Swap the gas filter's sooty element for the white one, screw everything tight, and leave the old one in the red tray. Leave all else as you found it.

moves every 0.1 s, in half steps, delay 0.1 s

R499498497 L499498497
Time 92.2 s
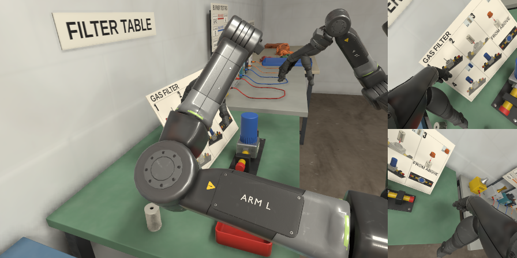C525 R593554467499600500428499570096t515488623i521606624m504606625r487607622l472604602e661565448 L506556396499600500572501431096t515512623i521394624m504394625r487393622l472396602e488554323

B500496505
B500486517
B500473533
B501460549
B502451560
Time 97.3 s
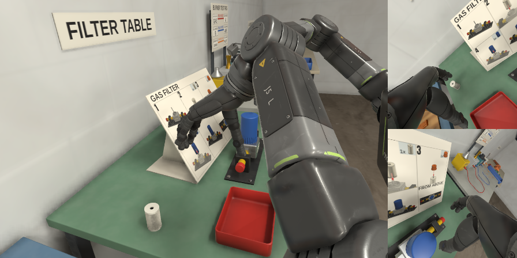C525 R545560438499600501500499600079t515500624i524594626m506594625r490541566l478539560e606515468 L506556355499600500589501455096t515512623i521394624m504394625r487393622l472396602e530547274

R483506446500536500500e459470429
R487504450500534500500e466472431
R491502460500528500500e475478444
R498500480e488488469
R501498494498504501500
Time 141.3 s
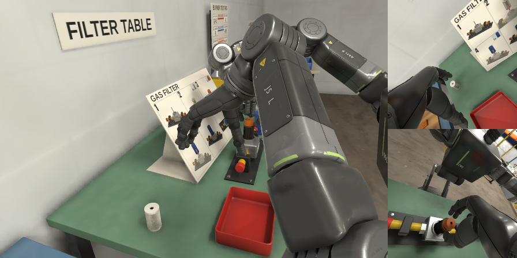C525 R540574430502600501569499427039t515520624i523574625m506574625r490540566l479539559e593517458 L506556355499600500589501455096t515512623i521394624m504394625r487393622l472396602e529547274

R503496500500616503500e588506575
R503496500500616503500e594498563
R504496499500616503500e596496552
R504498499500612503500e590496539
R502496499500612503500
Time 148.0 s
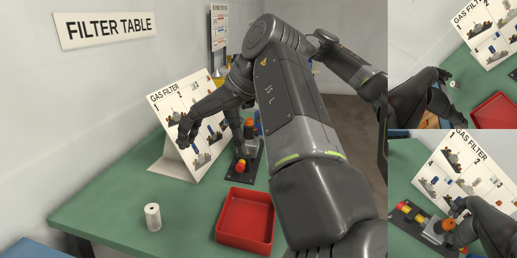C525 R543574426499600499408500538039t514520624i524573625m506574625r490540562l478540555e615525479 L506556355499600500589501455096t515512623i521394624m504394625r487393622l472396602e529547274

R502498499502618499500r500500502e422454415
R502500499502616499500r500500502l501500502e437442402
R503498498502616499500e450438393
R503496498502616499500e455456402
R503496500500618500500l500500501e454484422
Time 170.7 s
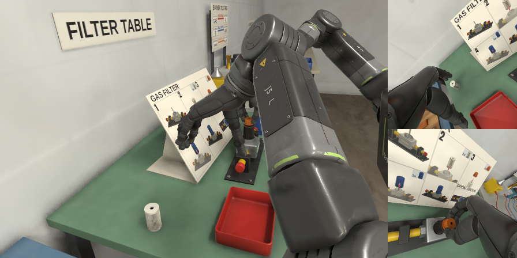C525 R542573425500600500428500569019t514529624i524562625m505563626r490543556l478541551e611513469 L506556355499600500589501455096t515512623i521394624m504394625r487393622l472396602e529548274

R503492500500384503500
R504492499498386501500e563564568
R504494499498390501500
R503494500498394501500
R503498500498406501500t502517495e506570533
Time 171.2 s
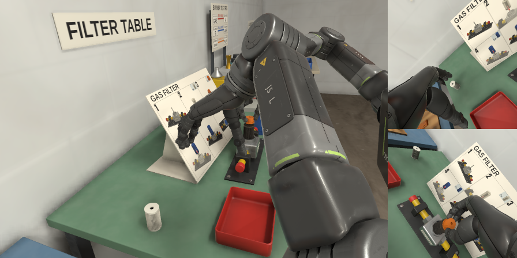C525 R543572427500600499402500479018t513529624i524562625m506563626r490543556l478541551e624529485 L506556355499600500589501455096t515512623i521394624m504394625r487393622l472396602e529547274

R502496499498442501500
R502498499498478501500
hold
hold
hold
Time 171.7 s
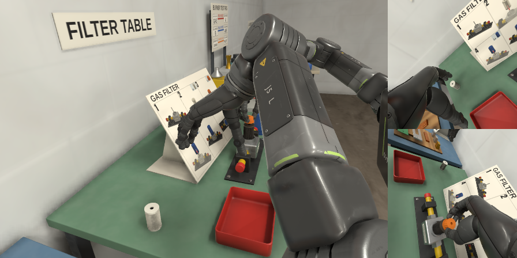C525 R543572428500600499411499455018t514529624i524562625m506563626r490543556l478541551e623535487 L506556355499600500589501455096t515512623i521394624m504394625r487393622l472396602e529547274

Rt503517495
Li501500500r500511501l500502501
Li502500500m501500500r500542494l502524507
Lm502500500r502564467l506554496
Li502500500r503552448l507562468
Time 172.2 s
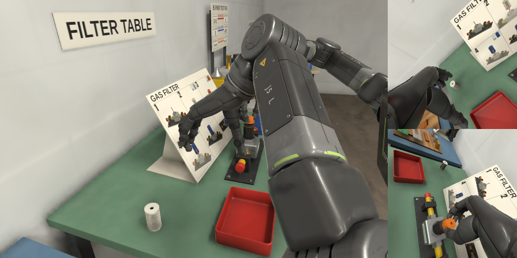C525 R543572428500600499411499455018t514529624i524562625m506563626r490543556l478541551e623535487 L506556355499600500589501455096t515512623i522395624m504394625r487422620l473410608e529547274

Lr502525456l504538454
Lr501504479l502512463
Lr500500495l500499483
Li500502501r500499495
R503488500 L509500513t500494501i500509501m500506500
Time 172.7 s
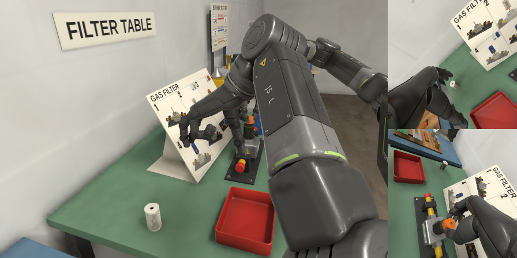C525 R543572428500600499411499455018t514529624i524562625m506563626r490543556l478541551e623535487 L506556355499600500589501455096t515512623i524395624m506394625r490461570l479461561e529547274

R503470500 L519502533500502500500t500489501i500514501m500512500
R505454511500502500500 L531506564t500489501i500512500m500512500
R513444528500506500500 L541510589500502500500t500487500i500510499m500512500
R524454557500514500500 L549514603500504500500t500488500i500504500m500511500e475482589
R537476586500520500500 L552516603t500494500i500505500m500505500e480482593
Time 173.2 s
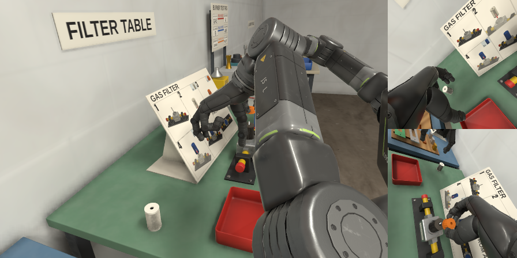C525 R545563431500600499409500458018t514529624i524562625m506563626r490543556l478541551e625533487 L512558369499600500589501454072t515497624i524412625m506409625r490460566l478461560e526546284

R544494599500522500500t503517494m501492496 L553516602500504500500t500496500m500505500e485484596
R543498602500524500500 L556514605t500493500i500505500r500500499l501500499e490486603
R538496601500524500500 L554514604501504502500t500498500i500501500l501500500e497488606
R535492600502524499500 L551514599501504502500t500493500i500504500m500503500l501500499e504488603
R537490599502524499500 L550516597t500502500i500499500m501500500l500500501e509492599
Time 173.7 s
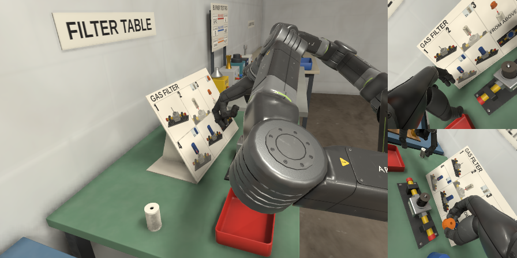C525 R554561456499600498403499477019t515528624i524562625m507562625r490543556l478541551e642539491 L525562396498600499587501451058t515489624i524416625m506416625r490460566l479461560e522541309

R537490599502524499500 L552514600502504499500l500500501e518484598
R533494587501520502500 L553514602l500500501e529468592
R523496567501516502500 L550512602503504500500e534474592
R514498540502510499500 L542512586501504502500l500500499e532488583
R506498515 L529508565e525498563
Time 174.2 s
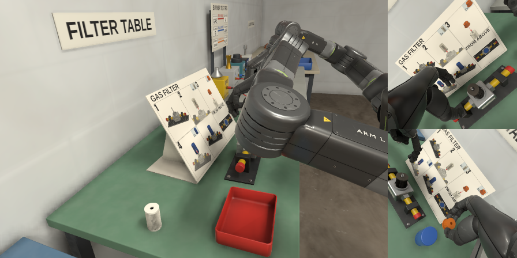C525 R562560479499600498400499495019t516528624i524562625m507562625r490543556l478541551e653545492 L539567425499600499585501448060t515490624i524416625m507416625r490460566l479461560e529536338

L516502536
L507500513
Lr500500501
hold
hold
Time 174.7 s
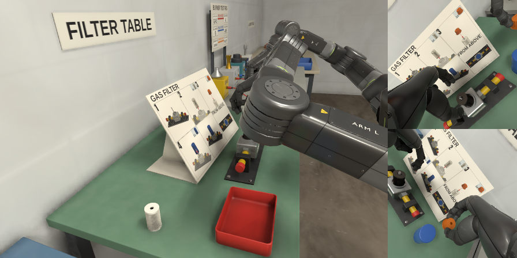C525 R562560479500600499400500495019t516528624i524562625m507562625r490543556l478541551e653545492 L541567430498600500585501448060t515490624i524416625m507416625r490460566l478461559e531536343

hold
hold
R499496496 L499498496
R498496494
L501498494
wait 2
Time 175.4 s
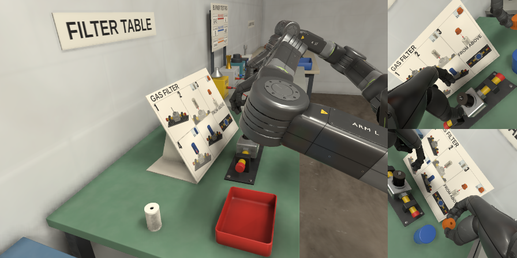C525 R561560479500600499400500495019t516528624i524562625m507562625r490543556l478541551e653545492 L540567430498600500585501448060t515490624i524416625m507416625r490460566l478461559e531536343

L500500497t500499500i500501500m500501500
L500514497
L502530496t500489499i500505500m499505499r500500499
Rt503517495i497490497m499493497 L501544494t500498500i500502500m500502500r500499500
L501548494t500493500i500504500m500504500r500500499
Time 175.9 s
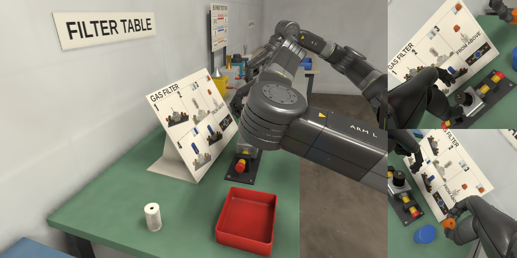C525 R561560479500600499400500495019t516528624i524562625m507562625r490543556l478541551e653545492 L540571429498600500585501448052t515485624i524419625m506419625r490460566l478461559e531538343

L501544494t501482497i499510499m500510498r500499498l501500498
L502532496t500497500i500502500m500502500r500500499l501500500
L500516497t500506500r500500501l500500501
Lt499512501
Li500498500
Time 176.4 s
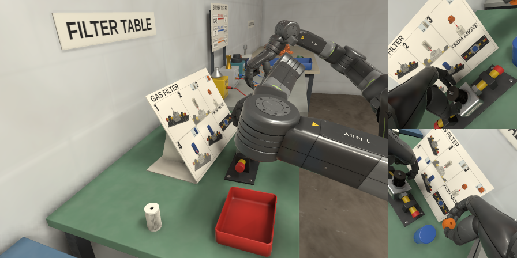C525 R561560479500600499400500495019t517529624i523562626m506562625r490543556l478541551e653545492 L540580429498600500585501448045t515482624i524422625m506422625r490460566l479461559e529543342

Lt500502500m500499500
Rt500517495m500493498
Lt500494500i500505500m500505500
Lm500505500
Li500505500m500505500
Lt500496500i500505500m500505500
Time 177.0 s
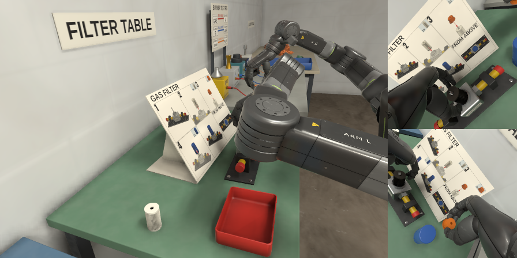C525 R561560479500600499400500495019t516529624i523562626m506562625r490543556l478541551e653545492 L540580429498600500585501448041t515481624i524425625m506425625r490460566l478461560e529543342

Lt500497500i500505500m500505500
Lt500497500i500505500m500505500
Lt500497500i500505500m500505500
Lt500496500i500505500m500505500
Lt500501500i500501500m500505500
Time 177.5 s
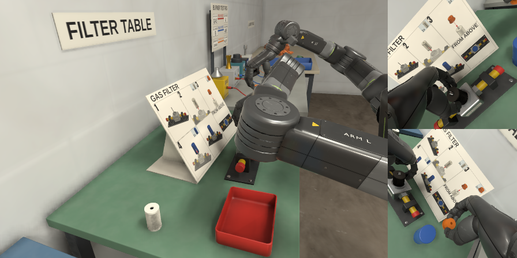C525 R561560479500600499400500495019t516529624i523562626m506562625r490543556l478541551e653545492 L540580429498600500585501448031t515478624i524431625m506432625r490460566l478461560e529543342

Lt500498500i500502500m500501500
Lt501491498i499504498m500503498r500500498l501500498
Lt501484497i499507498m500505498r500500497
Lt501487497i499506498m500504498l501500497
Lm500505499r500500497l501500497
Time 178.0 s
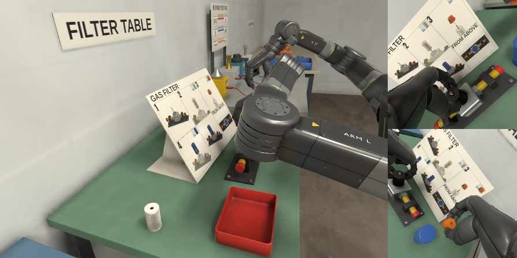C525 R561560479500600499400500495019t516529624i523562626m506562625r490543556l478541551e653545492 L540580429498600500585501448028t515476624i524433625m506434625r490460564l479461558e529543342

L502498496500498500500m499506498r500500497
L502496496t501488498i499507499r500500497l501500498
Rt500517495i499490497 L502484496r500500497l500500498
L502460496t501487498m500506498l500500498e507476500
L502436496t501487497i499508498r500499497l500500498e512462499
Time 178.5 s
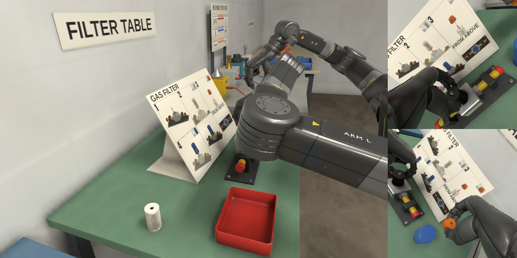C525 R561560479500600499400500495019t515529624i523562626m506562626r490543556l478541551e653545492 L540579429499600500586501448028t515476624i524433626m506434625r490460560l479461554e529543342

L503416498l500499498
L504418499t501486497m500507498
L502428499r499499498l500499499
L500450497t501486496l500499499
L500474497t501485496m500507497r500499499
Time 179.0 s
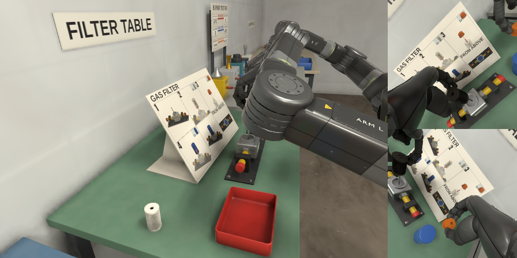C525 R561560479500600499400500495019t515529624i523562626m506563626r490543556l478541551e653544492 L541559429499600500586501448027t515476624i524433626m506434625r490459557l478459552e533532343

L500492497i499509498r500498499l500499499
hold
Lt501484496
L500498493
L497496475502498499500e494488475
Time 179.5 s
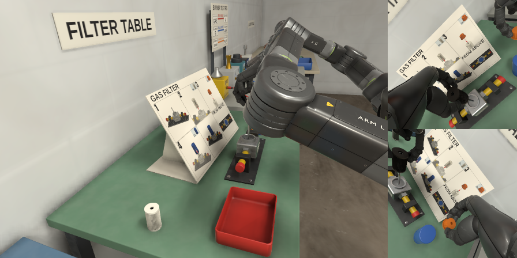C525 R561560479500600499400500495019t515529624i523562626m506563626r490543556l478541551e653544492 L541559429499600499586501448027t515476624i524433626m506434625r490457556l478458551e533532343

L491494453e490476451
L483494424500496500500e482480430
L479496405e474496415
L479502395500496500500e472510409
L480502394500496500500e477512406
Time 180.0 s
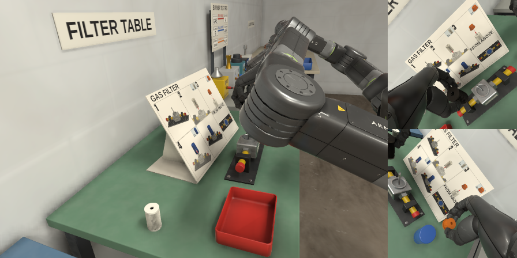C525 R561560478500600499400500495019t515529624i523562626m506563626r490543556l478541551e653544492 L536559410499600500587501451027t515476624i524433626m506434625r490457556l478458551e528529324

L479500392
L479498392499496498500
L478498390499496498500
L479500392497496500500
L480510396498496501500
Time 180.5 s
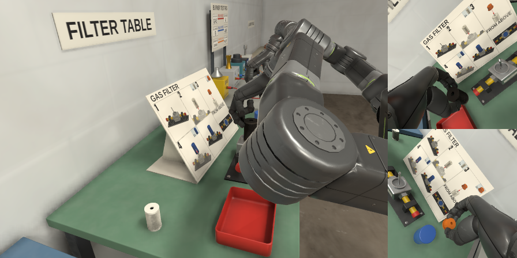C525 R561560479500600499400500495019t515529624i523562626m506563626r490543556l478541551e653545492 L531559386499600501588501453027t515476624i524433626m506434625r490457556l478458551e525533304

L482524400e513530395
L485544403499498498500
L486560409499498498500
L487576423
L486578439
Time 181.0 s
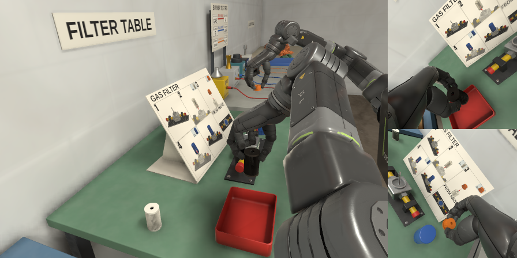C525 R561560479500600499400500495019t515529624i523562626m506563626r490543556l478541551e653545492 L527569362499600500590501455027t515476624i524433626m506434625r490457556l478458551e529542278

L490566458
L495548472
L500524486
hold
hold
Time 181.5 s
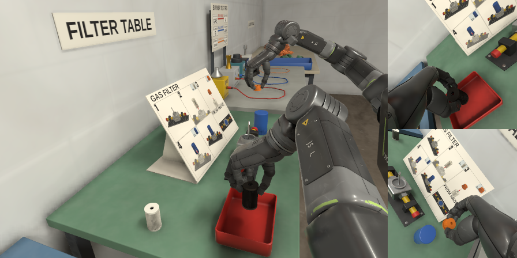C525 R561560479500600499400500495019t515529624i523562626m506563626r490543556l478541551e653545492 L525583354499600500589501455027t515476624i524433626m506434625r490457556l478458551e534553265

Rt502516495i498490496m500492496 L502498499
hold
L500510497
L500532497
L500550497
L502554499t500484496i498509497e503520493
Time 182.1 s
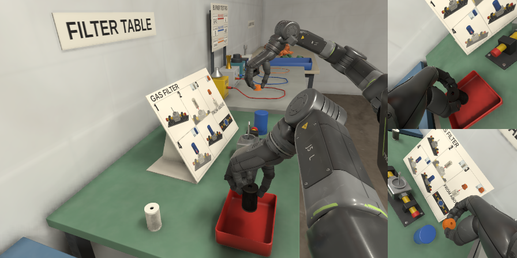C525 R561560479500600499400500495019t515528624i523562625m506562625r490543556l478541551e653545492 L525585354499600500589501455027t515476624i524433626m506434625r490457556l478458551e534554264

L503546500e502514496
L503534500
L502520499
hold
hold
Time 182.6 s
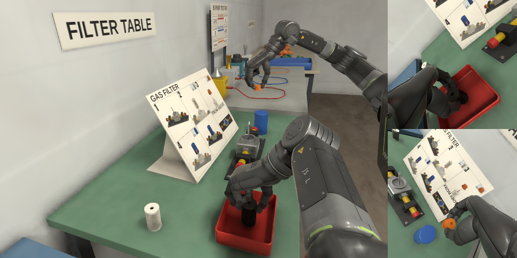C525 R561560479500600499400500495019t515528624i523562625m506562625r490543556l478541551e653544492 L525596354499600500589501455027t514476624i523434625m506434625r490457556l478458551e534558263

hold
L502498499501498502500t500492498i499505499m500504499
Lt501500500i500501500m500501500
L502500499500498500500t500501500i500499500m500499500
L502496499500498500500t500501500i500498500m500498500
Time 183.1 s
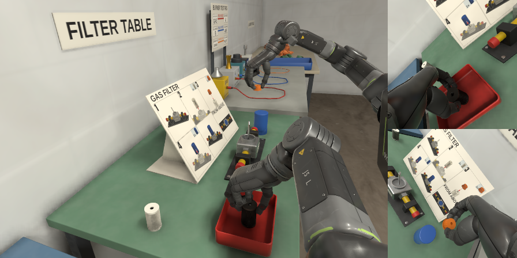C525 R561560479500600499400500495019t515528624i523561625m506562625r490543556l478541551e653544492 L525596354499600500590501456029t514478624i524433625m506434625r490457556l478458551e534558263

L502478499500498500500t500501500i500497500m500497500
L496454498t500502500i500497500m500497500
L474438499t500508500i500491500m500491500r500501504l500501503
L448436500500498500500t500513500i500486500m500486500
L422456501500496500500t501510500m500487500r500502507l501502506
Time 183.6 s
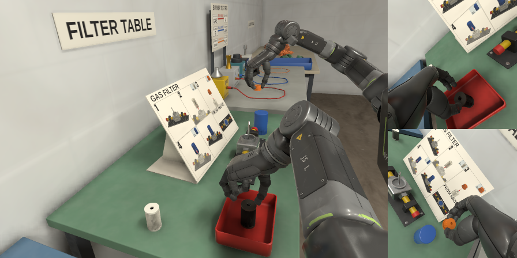C525 R561560479500600499400500495019t515528624i523561625m506562625r490543556l478541551e653544492 L522588354499600500590501457041t514483624i524426626m506426625r490458558l478459552e534556264

L406478503500496500500i500493500
L397496504500496500500r500500503l500500503e493502510
L396502506r500500502l500500502
L392504504501496502500r500500502l500500502
L394506502501496502500
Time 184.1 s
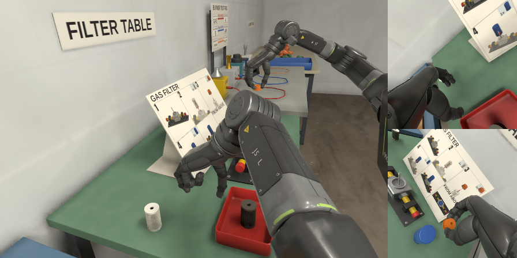C525 R561560479500600499400500495019t515528624i523561625m506562625r490543556l478541551e653544492 L497584356500600500592500460059t515491624i524416626m506416625r490459564l478460558e532555267

L390504500500494503500
L394504500r500501501
L414502500501496502500e485498530
L437500501
L467498502
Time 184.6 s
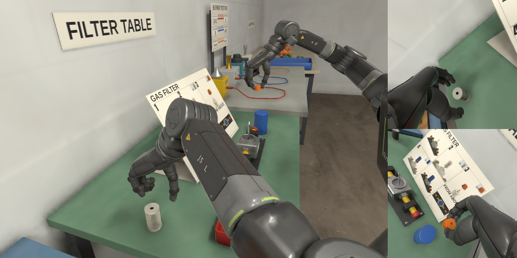C525 R561560479500600499400500495019t515528624i523561625m506562625r490543556l478541551e653545492 L470585356500600500593500464060t515491624i524416626m506416625r490460566l478461559e527556276

hold
hold
hold
hold
hold
hold
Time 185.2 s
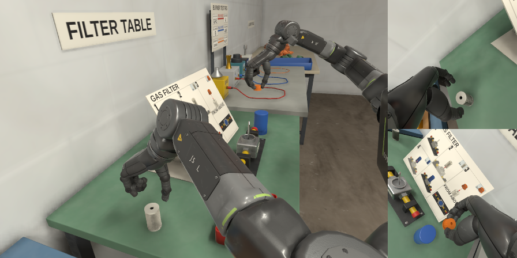C525 R561560479500600499400500495019t515528624i523561625m506562625r490543556l478541551e653545492 L469585356499600500593501464060t515491624i524416626m506416625r490460566l478461559e527556277

hold
L502512496t500495500i500504500m500505500
L501528494i500502500m500502500
L499544496t500498500
L496546498t500498500i500501500m500501500
L499542498t500492499i500505499m500505499r500500498l501500499
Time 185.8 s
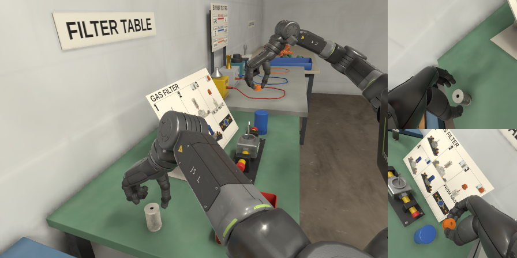C525 R561560479500600499400500495019t515528624i523561625m506562625r490543556l478541551e653545492 L468592356499600500593501464053t515487624i524418626m506418625r490460566l478461559e527558276

L502532499t500498500i500501500m500501500r500499500l501500501
L503516498t500492499i500505499m500504499r500500499l500500499
Lt500504500i500499500m500499500r500500501l500500501
hold
hold
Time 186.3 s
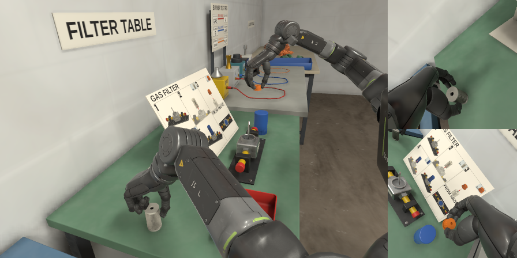C525 R561560478500600499400500495019t515528624i523561625m506562625r490543556l478541551e653545492 L468598356499600500593501464045t515482624i524422625m506422625r490460565l479461559e528562275

Rt501517495i499491497m500493497
Lt500497500i500503500m500502500
Lt500495500i500505500m500504500
hold
Lt500496500i500504500m501504500
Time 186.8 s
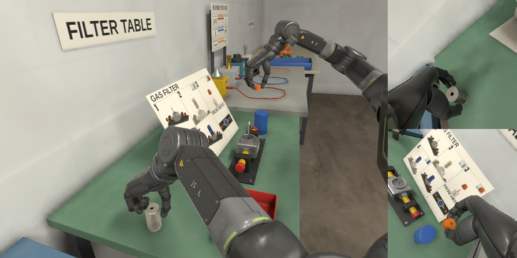C525 R561560479500600499400500495019t515528624i524561625m506562625r490543556l478541551e653545492 L468598356499600500593501464044t515483624i524424625m506423625r490460566l479461560e528561275

Lt500497500i500504500m501504500
Lt500497500i500504500
Lt500497500i500504500m500504500
Lt500497500i500504500m500504500
Lt500497500i500504500m500504500
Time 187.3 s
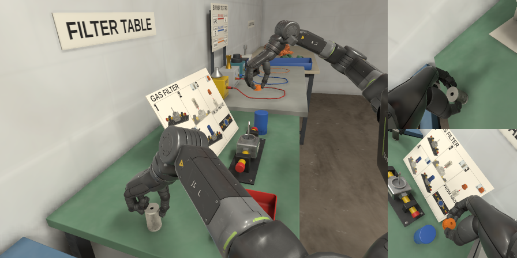C525 R561560479500600499400500495019t515528624i524561625m506562625r490543556l478541551e653545492 L468597356499600500593501464033t516478624i524430625m507429625r490460566l479461560e528561275

Lt499497500i500504500m500504500
Lt499501500i500502500m500504500
Lt500495499m500501499
L500498497500502500500t501488498i499504499m499503499r500500497l500500497
Lt502482496i499507498m499505498
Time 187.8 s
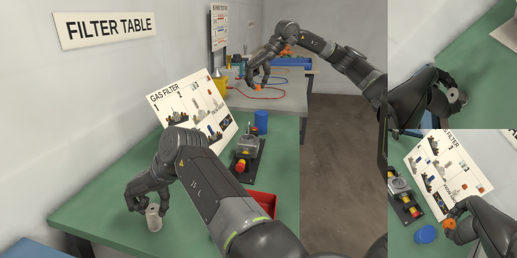C525 R561560479500600499400500495019t515528624i524561625m506562625r490543556l478541551e653545492 L468597356499600500593501463029t515476624i524433625m507432625r490460565l479461559e528561275

L500492497500502500500m499507498r500500497l501500497
L502470499t501484496i499509497m500509497r500500497l501499498
L502448499r500500497l501499498
L502438499i499509498l500500498e499470506
L500444497r500500497l500500498
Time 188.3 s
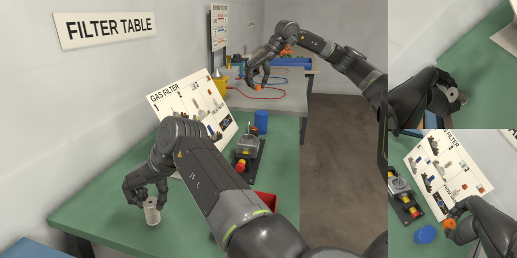C525 R561560479500600499400500495019t515528624i524561625m506562625r490543556l478541551e653545492 L468591356499600500593501462027t515475624i524434625m506432625r490460561l479460555e527560275

L500462497
Lr500499497l500499498
Rt502518495m500493498
hold
Lr499499499l500499499
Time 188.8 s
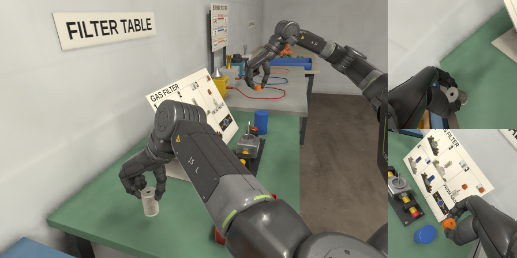C525 R561560479500600499400500495019t515529624i524562625m506563626r490543556l478541551e653544492 L468585355499600500593501462027t515475624i524434625m506432625r490459557l479459552e527556276

L510494507
L525486521500502500500
L546476541500504500500t502484496r500499499l500500499
L566468558500506500500
L576462569500506500500
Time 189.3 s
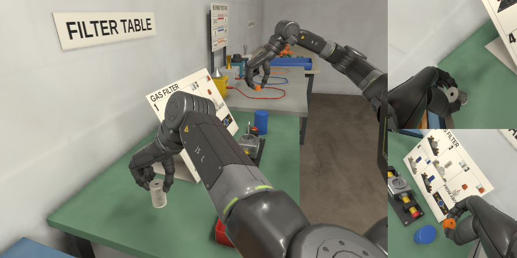C525 R561560478500600499400500495019t515529624i524562625m506563626r490543556l478541551e653544492 L476581363499600500592501460027t515475624i524434625m506432625r490458556l478458551e526554280

L577458573500506500500e487472547
L576458571500506500500e488464553
L576458571500506500500
L574458570500506500500
L574456570500506500500
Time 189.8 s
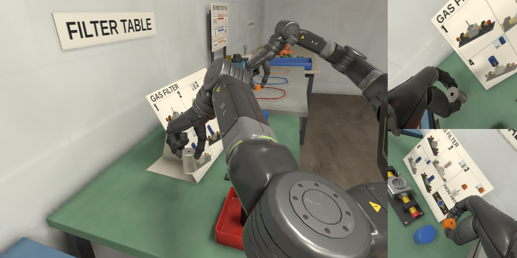C525 R561560479500600499400500495019t515529624i524562625m506563626r490543556l478541551e653544492 L493572380499600500590501456027t516475624i524434625m506432625r490458556l478458551e523548290

L574454572500506500500
L576456576502506499500
L576460579502506499500e507460581
L574462580500506500500
L570462578500506500500
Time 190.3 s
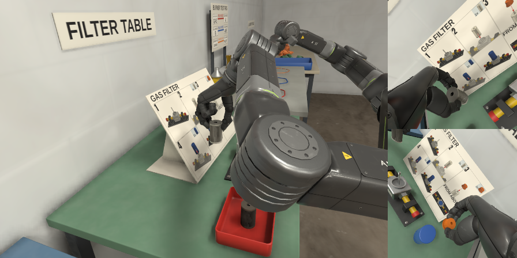C525 R561560479500600499400500495019t515529624i524562625m506563626r490543556l478541551e653544492 L512562400499600500587501451027t516475624i524434625m506432625r490458556l478458551e523539309

L572466574500506500500
L569476566500504500500
L570488560502504499500
L568502557e524486564
L561512555e525488563
